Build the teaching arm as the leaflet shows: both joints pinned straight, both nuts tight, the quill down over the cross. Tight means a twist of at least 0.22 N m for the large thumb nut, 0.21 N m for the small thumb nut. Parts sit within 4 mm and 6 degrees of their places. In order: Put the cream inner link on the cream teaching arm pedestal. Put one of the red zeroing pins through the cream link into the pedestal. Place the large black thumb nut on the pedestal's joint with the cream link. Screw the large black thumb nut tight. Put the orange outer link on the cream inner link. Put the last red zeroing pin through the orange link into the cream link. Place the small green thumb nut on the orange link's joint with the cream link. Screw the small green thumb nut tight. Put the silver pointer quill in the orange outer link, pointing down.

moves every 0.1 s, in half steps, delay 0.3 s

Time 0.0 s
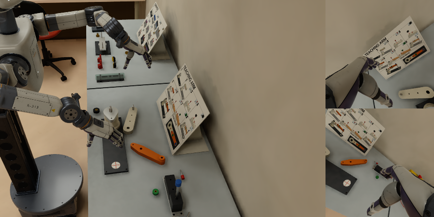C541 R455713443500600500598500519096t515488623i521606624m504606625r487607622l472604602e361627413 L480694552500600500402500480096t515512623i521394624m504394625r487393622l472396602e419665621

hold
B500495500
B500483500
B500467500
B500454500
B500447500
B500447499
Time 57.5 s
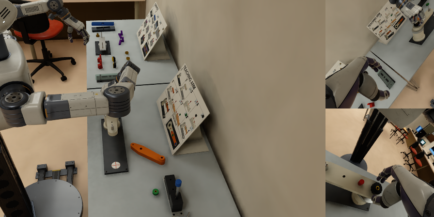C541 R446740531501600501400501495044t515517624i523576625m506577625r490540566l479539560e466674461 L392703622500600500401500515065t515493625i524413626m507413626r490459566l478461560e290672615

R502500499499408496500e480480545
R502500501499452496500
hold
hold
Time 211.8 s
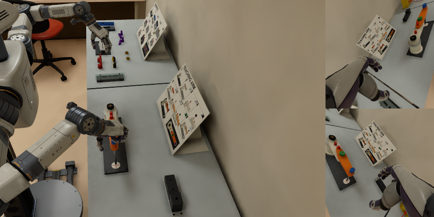C541 R463702434501600504575496566073t515503624i524590626m506591625r490540566l478539560e395668350 L426703604500600500409500540065t515493625i524413626m507413626r490459566l478461560e325671624

hold
hold
hold
hold
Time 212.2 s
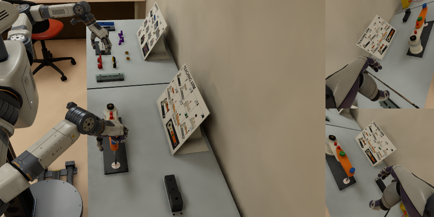C541 R463702434501600504575496566073t515503624i524590626m506591625r490540566l478539560e395668350 L426703604500600500409500540065t515493625i524413626m507413626r490459566l478461560e325671624

done
